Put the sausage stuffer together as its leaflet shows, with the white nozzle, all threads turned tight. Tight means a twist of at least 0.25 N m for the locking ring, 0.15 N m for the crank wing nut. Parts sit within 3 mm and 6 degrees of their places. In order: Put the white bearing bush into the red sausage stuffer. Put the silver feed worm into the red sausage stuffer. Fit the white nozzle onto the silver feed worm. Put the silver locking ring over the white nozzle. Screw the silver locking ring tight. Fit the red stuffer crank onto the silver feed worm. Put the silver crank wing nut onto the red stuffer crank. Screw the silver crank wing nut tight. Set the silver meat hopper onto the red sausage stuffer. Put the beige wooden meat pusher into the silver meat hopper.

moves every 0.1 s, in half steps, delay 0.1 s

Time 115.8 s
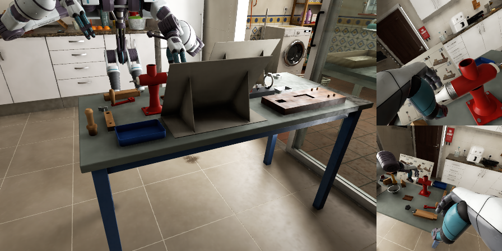C528 R376538553529594520539508408046t522525653i534591655m509591655e249537593 L485573504507596475459526588056t521480653i533404655m509404655e504565646

L498472506
L498446512e513476494
L498434514e516470490
L498434512e512472489
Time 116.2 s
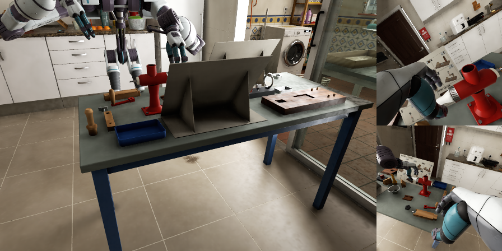C528 R376538553529594520539508408046t522525653i534591655m509591655e249537593 L485566506507596474459526588056t521480653i533404655m509404655e505562646

L497436510e507472485
L497430510e507470483
L498430520501500503500e510472488
L499430535503500505500e517476499
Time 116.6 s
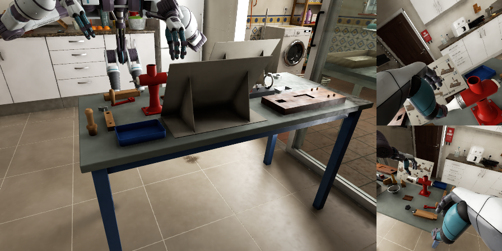C528 R376538553529594521539508408046t522525653i534591655m509591655e249537593 L484551509507596474459526588056t521480653i533404655m509404655e507556643

L500442567504502508500e528488524
L498462598505502512500e537504550
L501474616504502514500e542512566
L503478621506504514500e543512570
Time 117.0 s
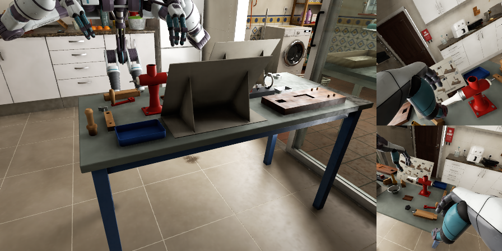C528 R375538553529594521539508408046t522525653i534591655m509591655e249537593 L483540525500597476459522588056t521480653i533404655m509404655e513554648

L499480621508504515500e541510570
L494476622508502515500
L495480620508502515500
L500482620508504515500
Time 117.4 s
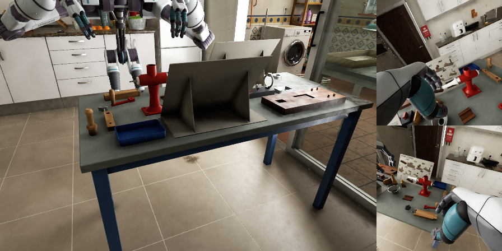C528 R376538553529594521539508408046t522525653i534591655m509591655e249537593 L482535551490597478458515590056t521480653i533404655m509404655e522557664

L500484620508504515500
L499484621507504517500
L500482620507504517500
L500480618508504515500
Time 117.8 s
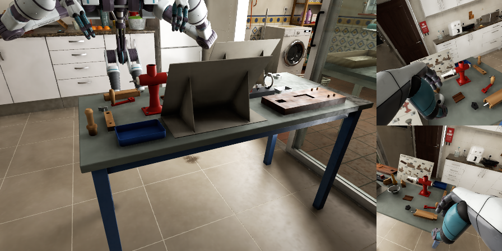C528 R376538553529594520539508408046t522525653i534591655m509591655e249537593 L481531578479596482460508591056t521480653i533404655m509404655e528559681

L500476618508502515500
L500476611506502514500
L501484570505502510500
L500494525505502504500
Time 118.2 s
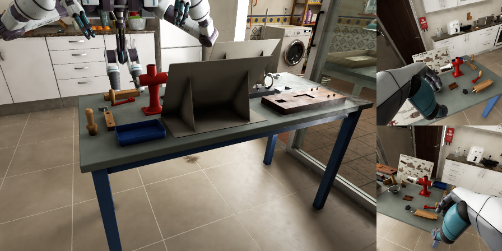C528 R376538553529594520539508408046t522525653i534591655m509591655e249537593 L481526602469594484460502592056t521480653i533404655m509404655e533558699

hold
hold
hold
hold
